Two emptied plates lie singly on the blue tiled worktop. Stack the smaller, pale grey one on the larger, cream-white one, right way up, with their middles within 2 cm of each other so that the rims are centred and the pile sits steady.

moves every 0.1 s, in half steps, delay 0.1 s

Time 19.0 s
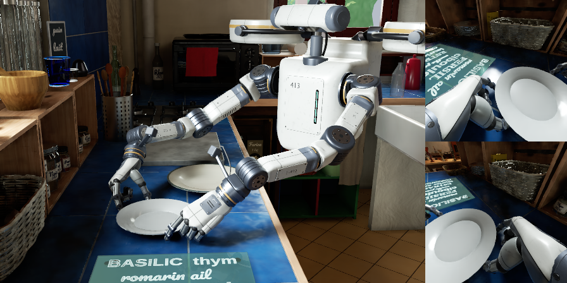C515 R448624536539582458423503436047t515502624i523591625m506538574r490536566l480536560e489587625 L483624499461582542570496571045t515497625i521409626m506465576r491467567l480466560e578578527

R502498499i496500500
Ri492500500
Ri495500501
Ri499500500
Ri503500500
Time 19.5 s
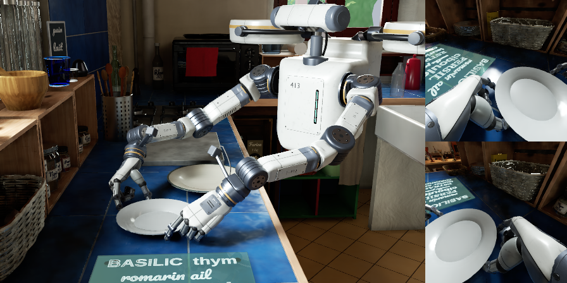C515 R448624536539582458424503436046t515502624i518591625m506534576r491533567l480534560e489587625 L483624499461582542570496571045t515497625i521409626m506465576r491467567l480466560e578578527

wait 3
R502500499 L498500501
R503500496 L497500504
R503500496 L496498505
R504498495 L496500505t501500499
R504498495 L494498506t502498499i500501499
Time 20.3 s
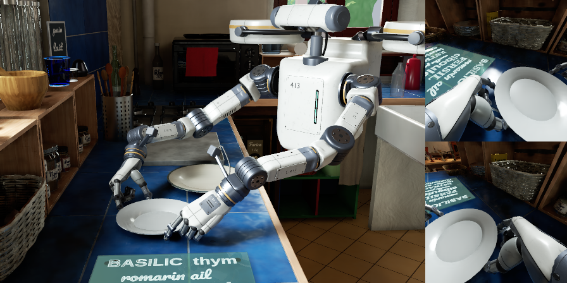C515 R448624536539582458423504436046t515501624i521591625m506534576r491533567l480534560e489587625 L483624499461582542570496571045t514497625i521409626m506465576r491467567l480466560e578578527

R504500495i501499500 Lt503496499
Rt502500500i502499500 L497498506
R504498495t503501500 Lt504499500
Rt504501500i503499500 L496498505t505503501i502501501
Rt505501500i503498501
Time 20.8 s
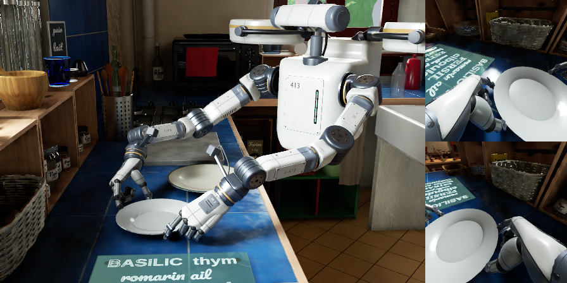C515 R448624535539582458423504436046t514502624i521591625m506534576r491533567l480534560e489587625 L482624499461582542570496572043t514495623i520409625m506465576r491467567l480466560e578578527

hold
R506496494 L495496507
hold
R506498494 L495496507
L497496506
hold
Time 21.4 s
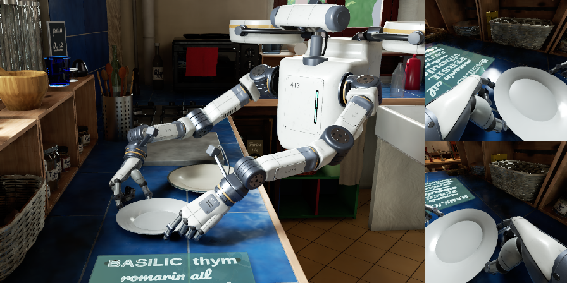C515 R448623536539582458423504436046t515502624i522591626m506534576r491533567l480534560e489587625 L482624499461582542570496572046t515499624i521410625m506465576r491467567l480466560e578578527

hold
R504498495
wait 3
R506496494 L494496506
L494494506
R506492494 L495490507
R506488494 L495488507
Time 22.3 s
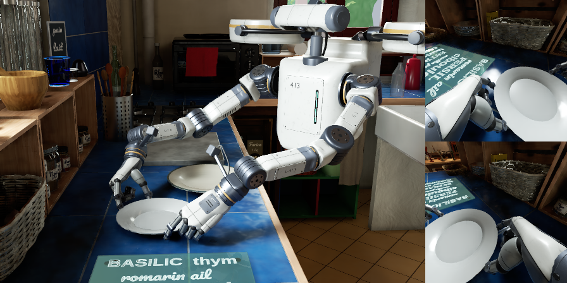C515 R448623535539582458423504436046t516502624i522591626m506534576r491533567l480534560e489587625 L483623499461582542570496572046t515499624i521410625m506465576r491467567l480466560e578577527

R506486494 L495486507
R506484494 L495482507
R506482494 L495480507
R506480494 L495478507
R506480494 L495478507
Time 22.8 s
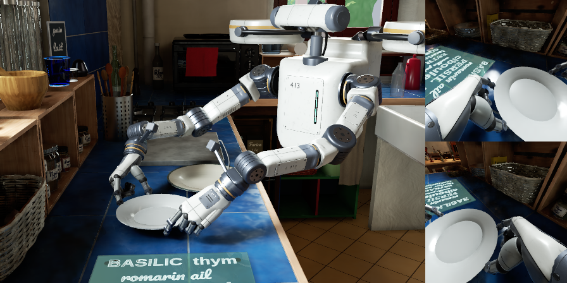C515 R448619536539582458423504436046t515501624i522591626m506534576r491533567l480534560e488586626 L483620499461582542570496572046t515499624i521410625m506465576r491467567l480466560e579576526

R506478494 L494478506
R508478493 L494478506
R506480494 L495478507
R506482494 L495482507
R506484494 L495484507
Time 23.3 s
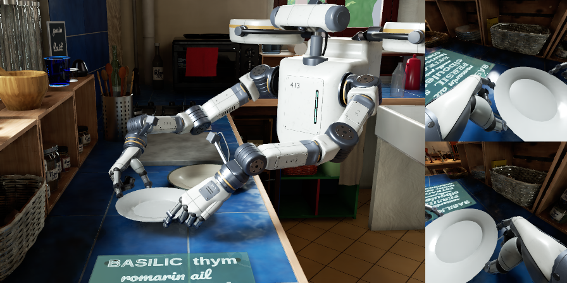C515 R448615536539582458423504436046t515501624i522591626m506534576r491533567l480534560e487584626 L483615499461582542570496572046t515499624i521410625m506465576r491467567l480466560e580575525

R506486494 L495486507
R506490494 L495488507
hold
hold
R508496493
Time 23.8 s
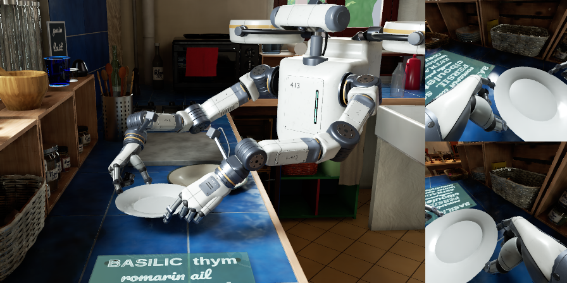C515 R448613536539582458423504436046t515501624i522591626m506534576r491533567l480534560e487583626 L483613499461582542570496572046t515499624i521410625m506465576r491467567l480466560e580574524

hold
hold
R506498494
R507498496 L496496509
R509498500 L497496511
R510496501 L499496514
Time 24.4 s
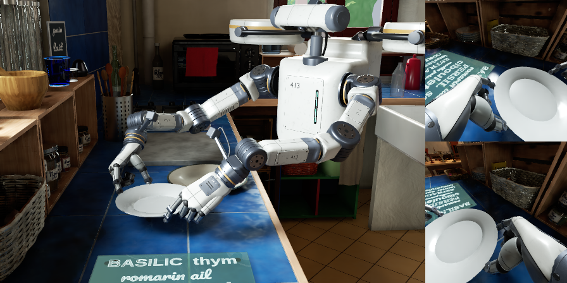C515 R448613536539582458423504436046t515501624i522591626m506534576r491533567l480534560e487583626 L483613499461582542570496572046t515499624i521410625m506465576r491467567l480466560e580574524

R511496503 L500496516
R513498507 L500496521
R513498511 L502498524
R516498512 L504498525
R517498514 L505498527
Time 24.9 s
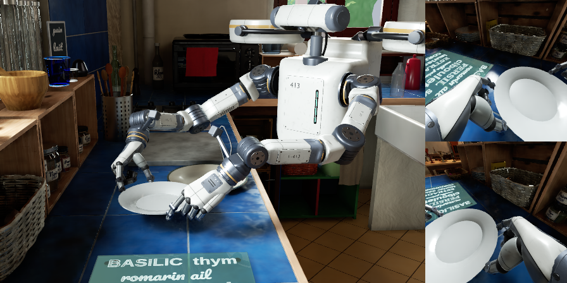C515 R450612540539582458423503436046t515501624i522591626m506534576r491533567l480534560e487585632 L484613503461582542570496572046t515499624i521410625m506465576r491467567l480466560e584576523

R517498518 L505496531
R518498520 L506498533
R519498522 L508498536
R521498523 L510496535
R520498525 L511498537
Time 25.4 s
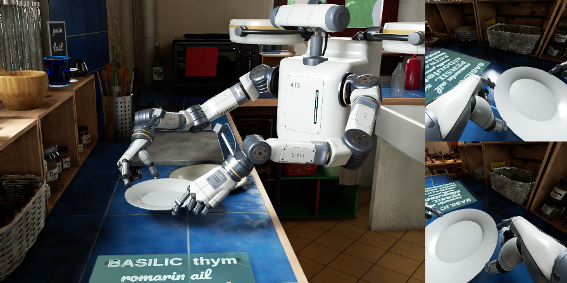C515 R453612547539582458423503436046t515501624i522591626m506534576r491533567l480534560e487586640 L488612510461582542570496572046t515499624i521410625m506465576r491467567l480466560e590579521

R521498527 L510498540
R522498529 L511498542
R522498529 L511496542
R523498531 L512496543
R524500532 L513498545
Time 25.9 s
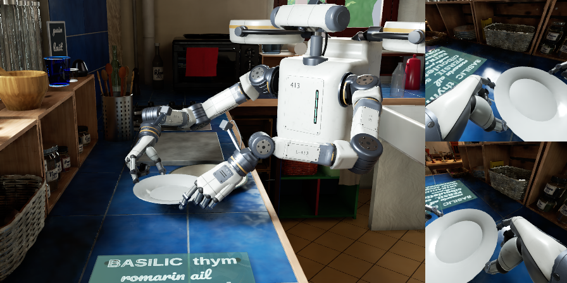C515 R457612555539582458423503436046t515501624i522591626m506534576r491533567l480534560e487587649 L491612518461582542569497572046t515499624i521410625m506465576r491467567l480466560e594581521

R525498534 L514498547
R525498534 L516498546
R525498534 L516498546
R525498534 L514498547
R523498535 L514498547
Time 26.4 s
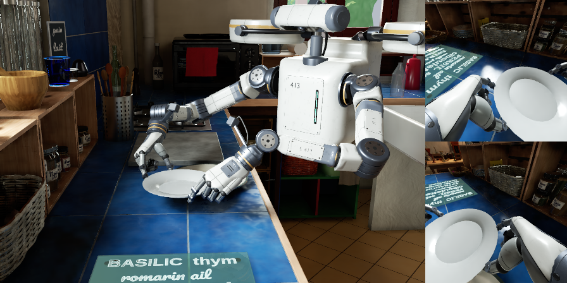C515 R462612565539582457423503436046t515501624i522591626m506534576r491533567l480534560e489584662 L496612529461582542569497572046t515499624i521410625m506465576r491467567l480466560e599584521

R524500537 L517498548
R524498537 L517498548
R523498535 L516498546
R524498537 L516498546
R524498537 L516496546500502500500
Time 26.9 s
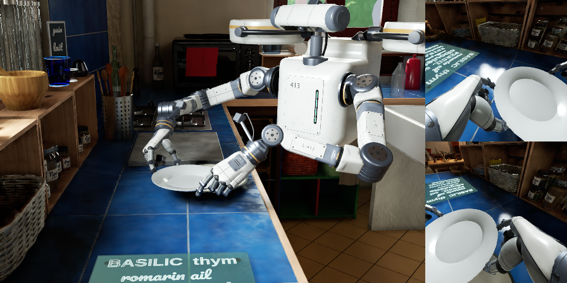C515 R467612576539582457423503436046t515501624i522591626m506534576r491533567l480534560e492577675 L501613540461582542569496572046t515499624i521410625m506465576r491467567l480466560e602588522

R523498535 L516496546
R520490533498500501500 L516498546
R522494532500498500500 L515498544
R525502534 L514498543
R525502539t500501501i497500499 L514498543t499498500i501500500
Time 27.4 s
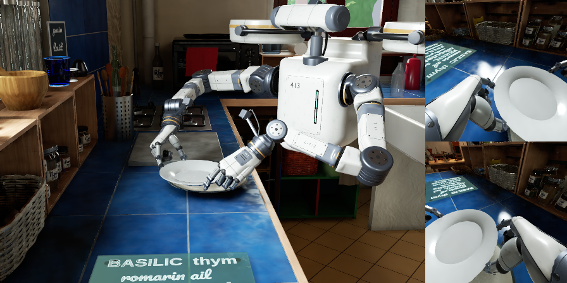C515 R471612586539582458423503436046t515501624i522590626m506534576r491533567l480534560e494560684 L506612550461582541569497572046t515499624i521409625m506465576r491467567l480466560e603591524

R522500536i496500498 L514498543t499497500
R519500531t500502501 L514498538t500496500
R516500530t503502501 L513498536t502496500i500501500
R515498528t506503501i503501501 L512498535t504497500
R516498525t508502500i505499502 L512500535t505499501i500504501
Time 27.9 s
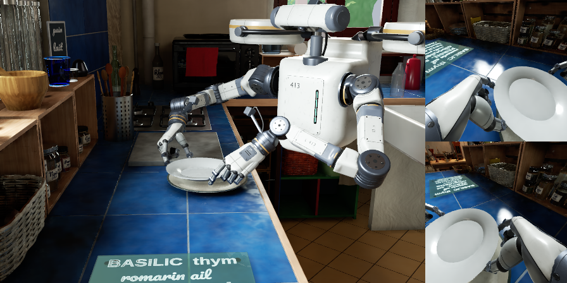C515 R476612596539582458423503436046t512502625i518591624m506534576r491533567l480534560e506574692 L510612560461582542570497572044t513495624i521408625m506465576r491467567l480466560e603594527

R515498524 L511498533
R516498521t501499499i501498500 L509498529
R517498518t501499499i500497500 L506498528
R514500517 L507498526
R512500514t504499500i501497501 L505498522
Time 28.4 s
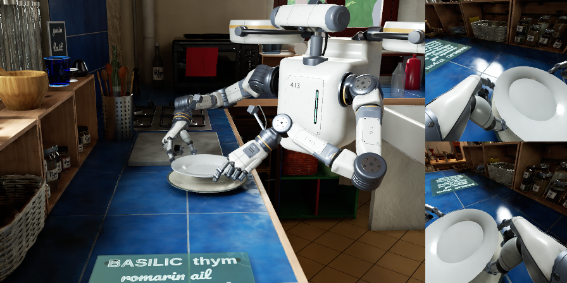C515 R479612602539582458423503436046t513501624i520591625m506534576r491533567l480534560e514578695 L512612567461582542570497572045t514497625i520409626m506465576r491467567l480466560e602596529

R511500512t506500501i502497501 L504498520
R509498509t507500502i503498501 L503498519
R510500506 L501498515
R508500502 L501498511t502500500i502500500
Li503500499
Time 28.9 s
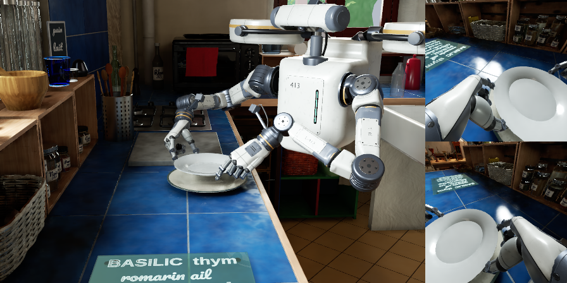C515 R480612606539582458423503436048t515499625i521590626m506534576r491533567l480534560e519579697 L514612570461582541570497572045t513497625i520409626m506465576r491467567l480466560e602597530

Lt505499499i504500499
Lt507498499i505501499
Lt508498499i504502500
L498498508t508500500i503503501
hold
